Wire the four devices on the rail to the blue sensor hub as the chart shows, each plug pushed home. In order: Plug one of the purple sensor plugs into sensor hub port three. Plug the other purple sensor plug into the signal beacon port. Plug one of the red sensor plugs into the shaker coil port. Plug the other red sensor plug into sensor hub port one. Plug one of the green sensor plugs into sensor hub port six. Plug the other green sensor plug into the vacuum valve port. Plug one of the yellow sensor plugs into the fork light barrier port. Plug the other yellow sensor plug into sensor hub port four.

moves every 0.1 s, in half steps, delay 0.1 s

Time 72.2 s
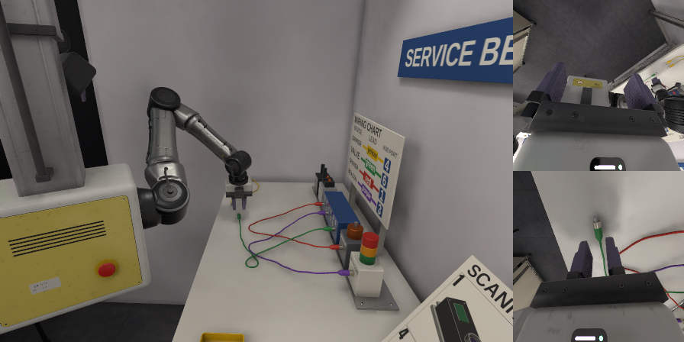C520 R485623487499599513599500512025e421531499 L343526489500600500588500547094e315509418

R500500500
hold
R500504500
R502526501
R501548503502502501500
R499550502
R500538500
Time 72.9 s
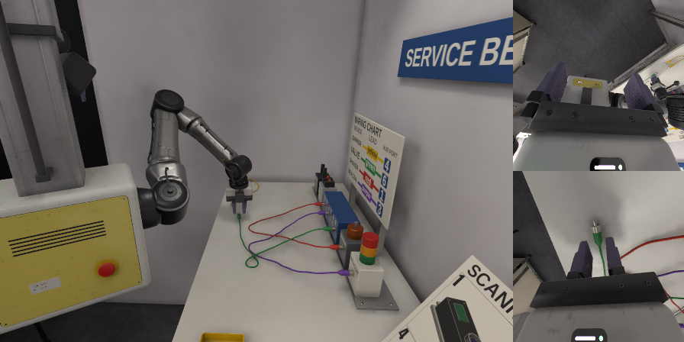C520 R486628487498599514599500511025e424533501 L343526489500600500588500547094e315509418

R500524500
R500514500
hold
hold
hold
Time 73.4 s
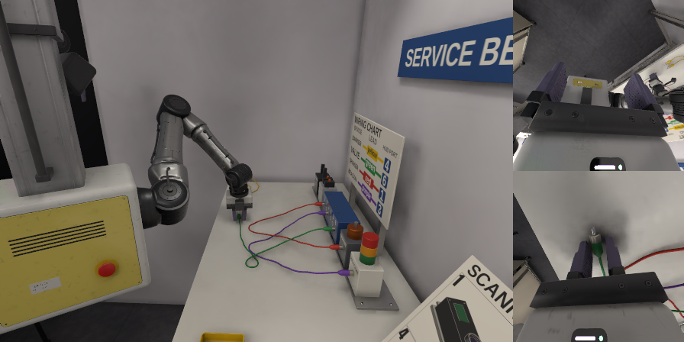C520 R486634487498599514599500510025e427537505 L343526489500600500588500547094e315509418

R500500500500500500475
hold
hold
hold
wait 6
R500490500
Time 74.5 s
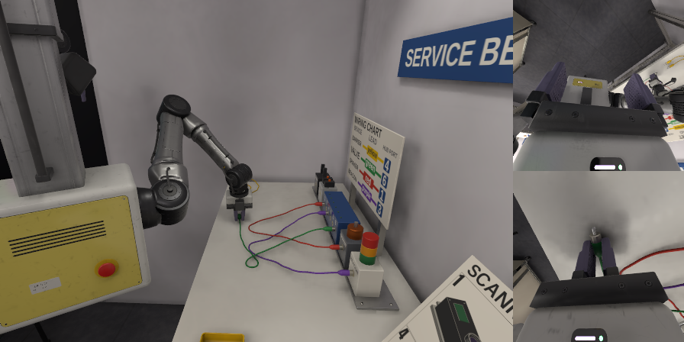C520 R486634487498599514599500510014e427537505 L343526489500600500588500547094e315509418

R500472500
R509448505500508500500
R527426514500520500500
R549426523498534499500
R571444533498548499500
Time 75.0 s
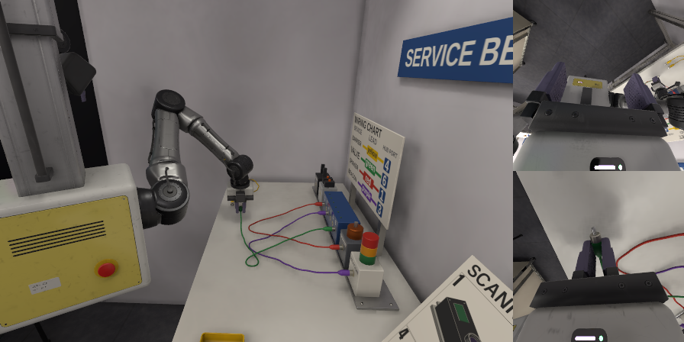C520 R488624489499599514600500504014e423532500 L343526489500600500588500547094e315509418

R582468538500558500500
R585486540500560500500
R585498540501560498500e552534530
R585502540501560498500
R586502538501562498500
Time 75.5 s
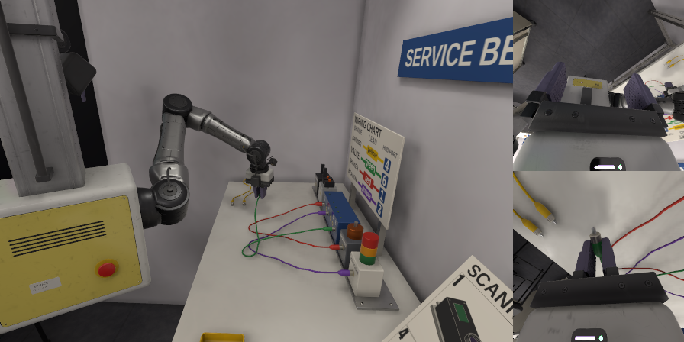C520 R508616498506599512589500455014e432537505 L343526489500600500588500547094e315509418

R584500537501560498500
R583500539501560498500
R583502539500560500500
R584504537502560501500
R584508537503560499500e565544509
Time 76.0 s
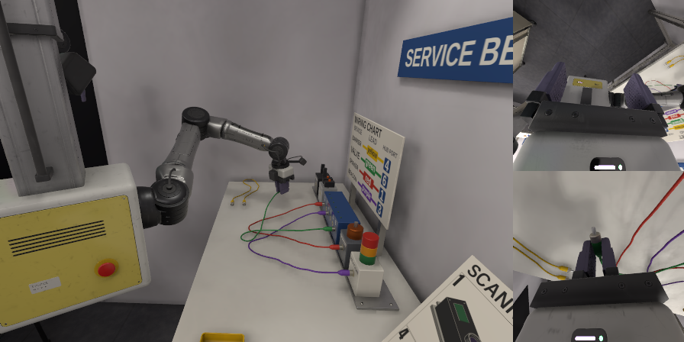C520 R531616509512599506552499415014e446550512 L343526489500600500588500547094e315509418

R584516537501560498500e570546505
R584524537501558498500
R575528530501548498500
R556528518501530498500
R536524510503516499500
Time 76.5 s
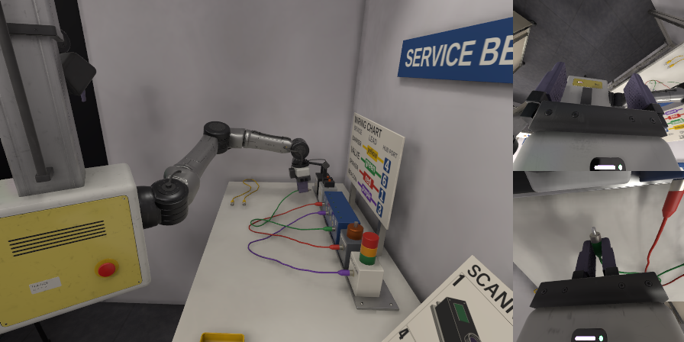C520 R552620518514599500503499400014e465563513 L343526489500600500588500547094e315509418

R519516503
R508508502
R504504500500500500500
hold
R500500500
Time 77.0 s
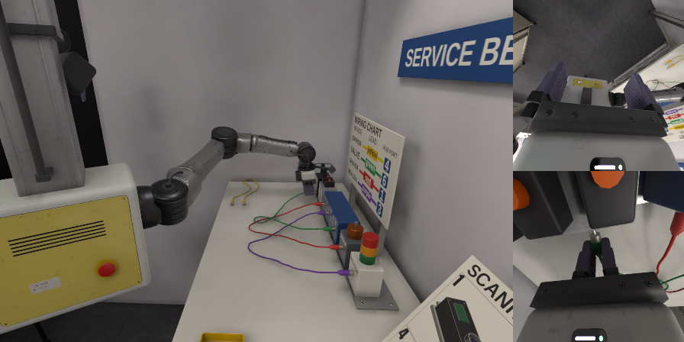C520 R558624519514599500496500400014e470567513 L343526489500600500588500547094e315509418

hold
R503500499
R510500498
R514500498
R516498499
R516496499
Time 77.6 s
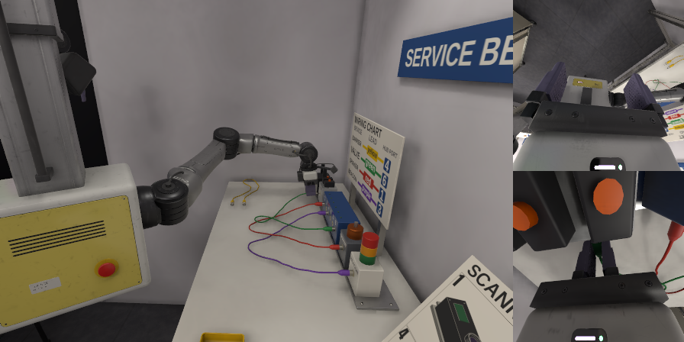C520 R560624519514599499496500400014e472567512 L343526489500600500588500547094e315509418

R518496500
R521496499
R525496500
R525496500
hold
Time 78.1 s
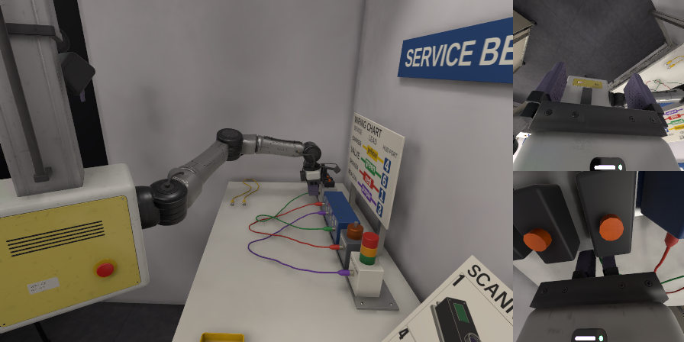C520 R562624519513599499496500400014e476568511 L342526489500600500588500547094e315509418

R512498499
R504498500
R500500500
R500500500499500497500
hold
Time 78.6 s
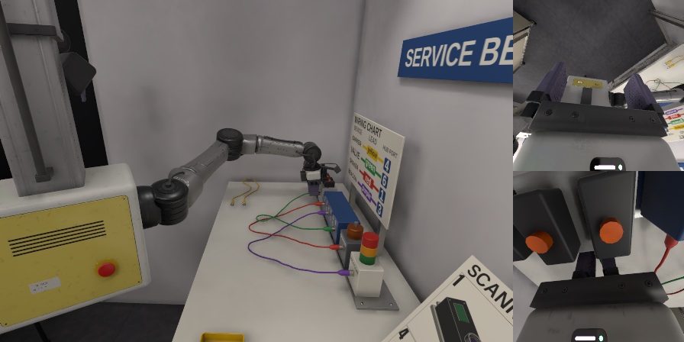C520 R563624519514599500496500400014e475568511 L343526489500600500588500547094e315509418

hold
R501498498500500500511
hold
hold
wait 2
R499500502
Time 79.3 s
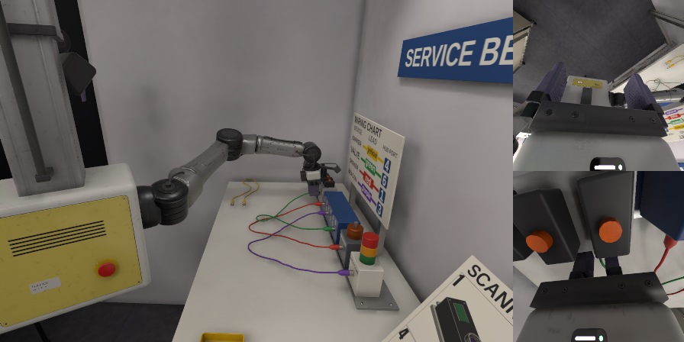C520 R563624519514599499496500400024e475568511 L343526489500600500588500547094e315509418

R499492502
R499474502e497482496
R484464501500510500500
R454468501500528500500
R427478502500542500500
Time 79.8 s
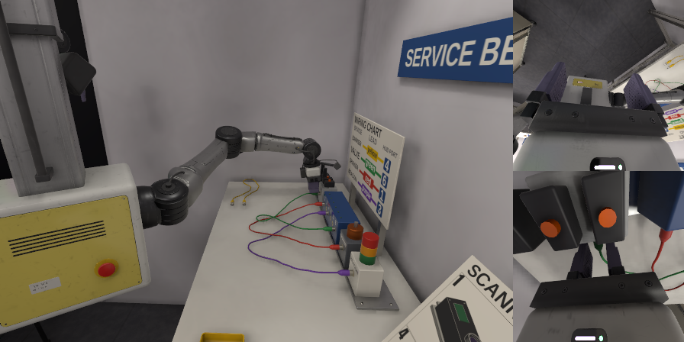C520 R561619519514599499493500400025e474565511 L343526489500600500588500547094e315509418

R409490502500552500500
R402496503500558500500
R402500503499558502500e408508517
R402502503497558501500e410508512
R400502502497558501500
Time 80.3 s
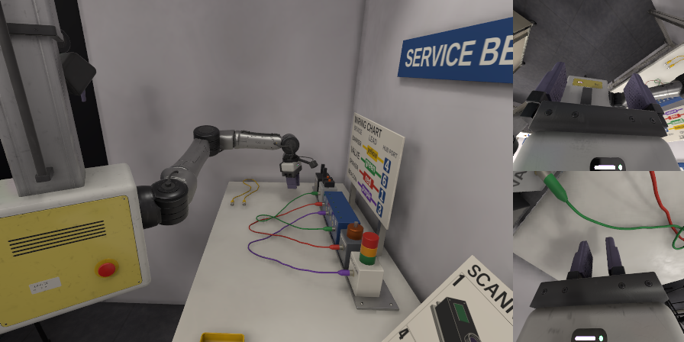C520 R539616519513599493449501414025e451566517 L343526489500600500588500547094e315509418

R400502502499558502500
R400500502499558502500
R402502503500558500500
R402506503500558500500e413516490
R402512503499558502500e419516487
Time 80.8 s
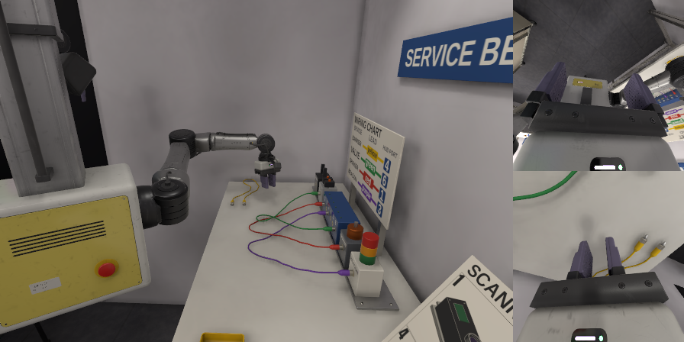C520 R512616520507599488413501452025e427570517 L343526489500600500588500547094e315509418

R406518503499554502500e422520484
R425524501499544502500e438522485
R448524500500530500500
R472520501500518500500
R488514501
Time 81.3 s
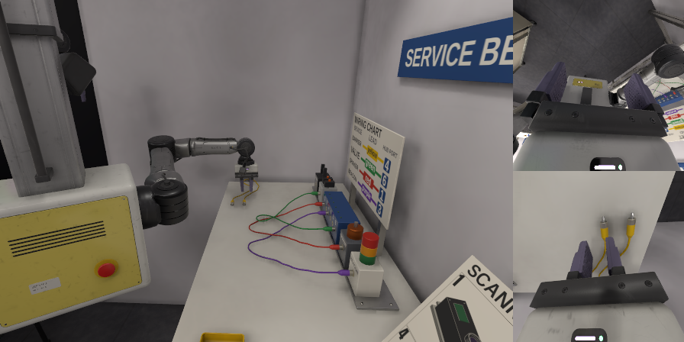C520 R491621520501599486400500493025e409575514 L343526489500600500588500547094e315509418

R497510501499502502500
hold
hold
hold
R498526504
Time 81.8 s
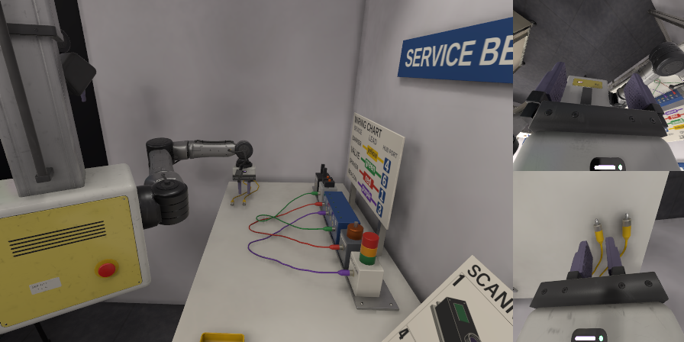C520 R489623520500599486400500496025e408577513 L343526489500600500588500547094e315509418

R499550506500502500500
R498552504
R500540500
R500526500
R500514500
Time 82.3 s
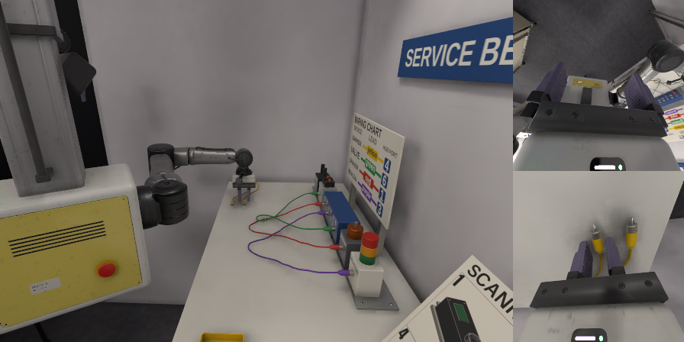C520 R489633521500599486400500497025e408583514 L343526489500600500588500547094e315509418

hold
hold
hold
R500500500500500500475
hold
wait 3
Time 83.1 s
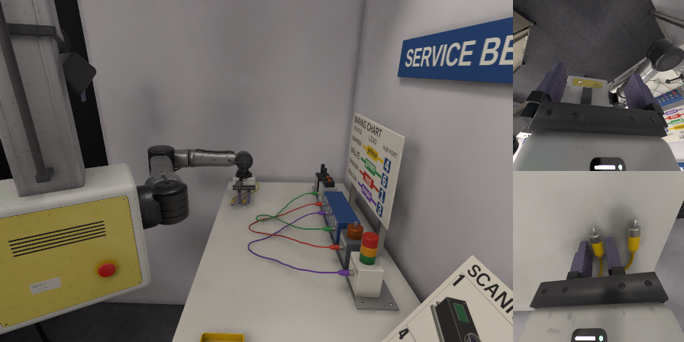C520 R489635521500599486400500497020e408584514 L343526489500600500588500547094e315509418

hold
hold
hold
R502490501
R502470501
R512446504500494500500
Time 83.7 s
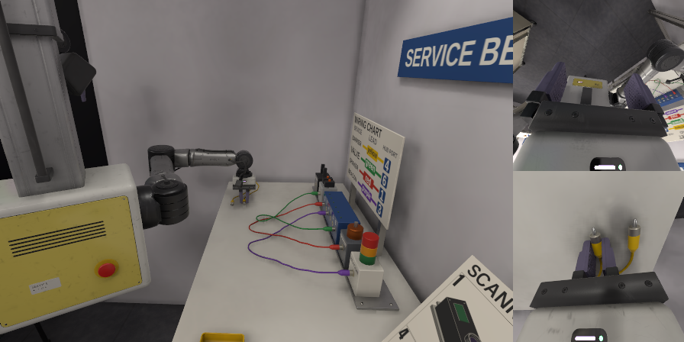C520 R489633521500599486400500497014e409584514 L343526489500600500588500547094e315509418

R527424509500482500500e525448504
R551424520500466500500
R575442530500452500500
R591468534500442500500
R595488534502440501500
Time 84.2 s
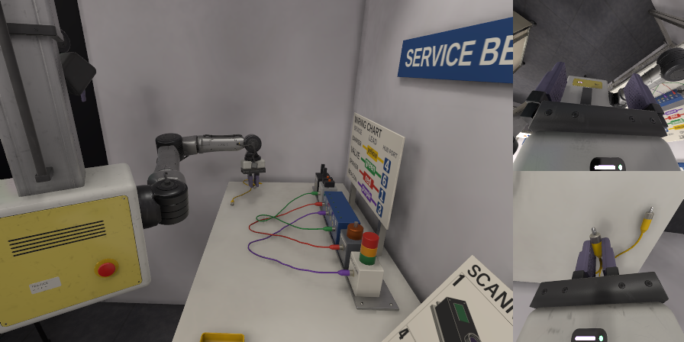C520 R502617526504599486405499469014e417573516 L343526489500600500588500547094e315509418

R595498534503440499500e583486510
R594502536501438498500e583486505
R595502538501438498500
R595502538503438499500
R594502536503440499500
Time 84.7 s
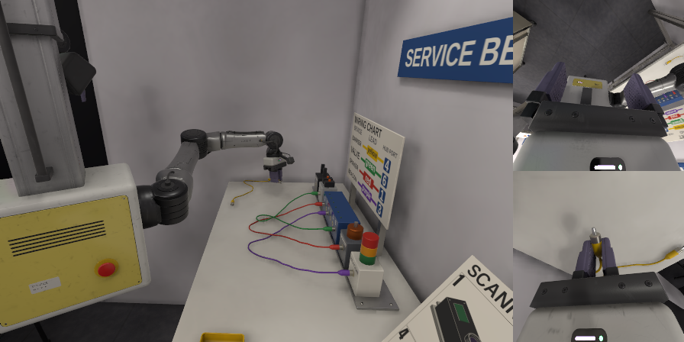C520 R527616536511599490436499423014e441570518 L343526489500600500588500547094e315509418

R594506536501440498500
R594514536500440500500e602502481
R594524536502440501500
R582530529503450499500
R561530518503468499500
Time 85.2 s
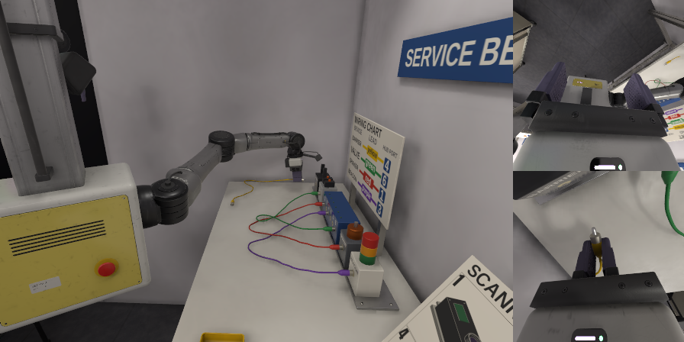C520 R552619545514599497485499401014e467571514 L343526489500600500588500547094e315508418

R536524510503484499500
R520516506
R510510503
R504504502500500500500
hold
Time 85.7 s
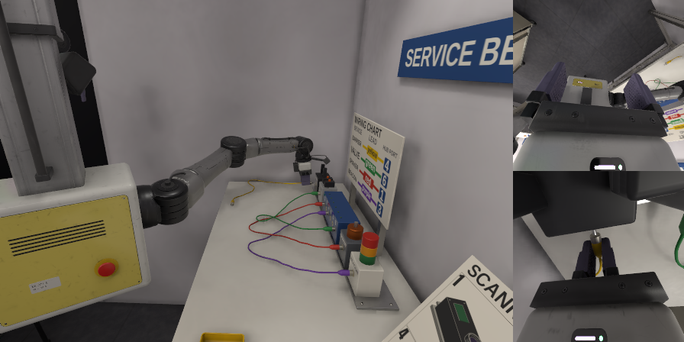C520 R559624547514599500496500400014e479575511 L343526489500600500588500547094e315508418

hold
hold
R505500498
R511500497
R517500498
R518500500
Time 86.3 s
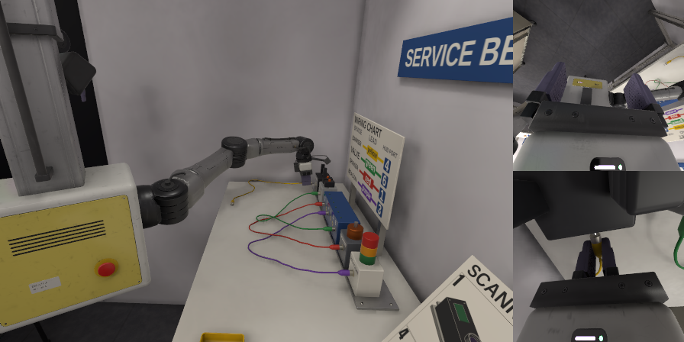C520 R560624547514599499496500400014e480575510 L343526489500600500588500547094e315508418

R518498500
R519496499502500501500
R521494499
R523496499
R522496500
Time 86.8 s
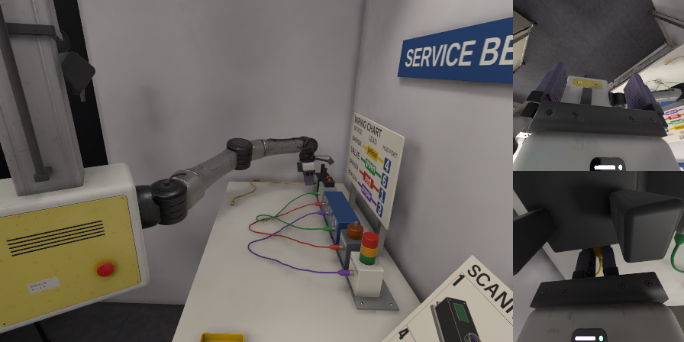C520 R563624546512599500495500400014e486576507 L342526489500600500588500547094e315508418

hold
R506498501
R500498500
R498498499
hold
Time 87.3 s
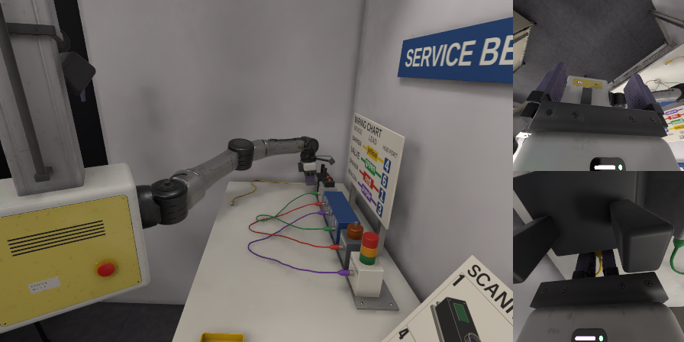C520 R564624546513599500495501400014e486577507 L343526489500600500588500547094e315508418

hold
R500498500498500499511
hold
hold
hold
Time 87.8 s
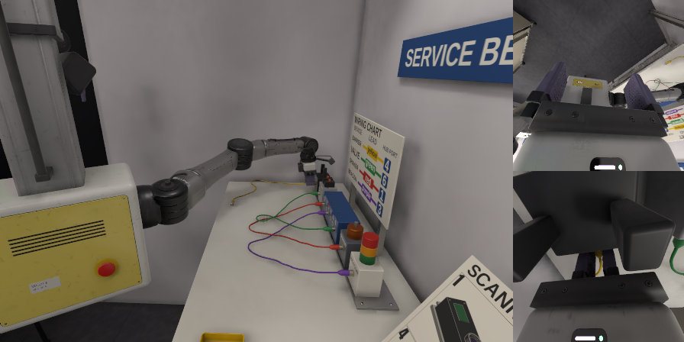C520 R564624546513599500496500400019e486577508 L343526489500600500588500547094e315508418

R500496500
R500480500
R492464498500504500500
R459464488501524503500e449466521
R422474477500544504500e406464537
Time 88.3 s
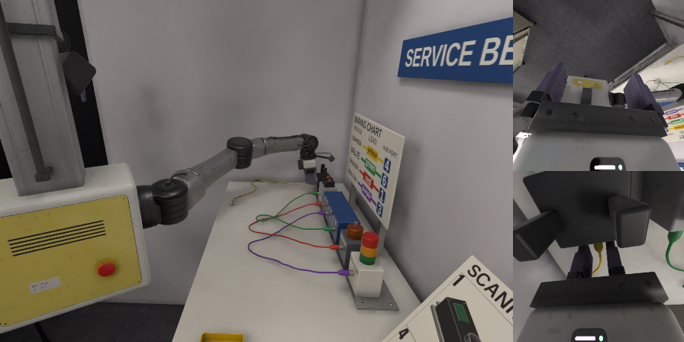C520 R563620546514599499495500400025e485575508 L343526489500600500588500547094e315508418

R393488471500556504500e381472542
R384496467500560504500
R383500464502562505500
R386502463502564505500
R385502465502564505500e387494509
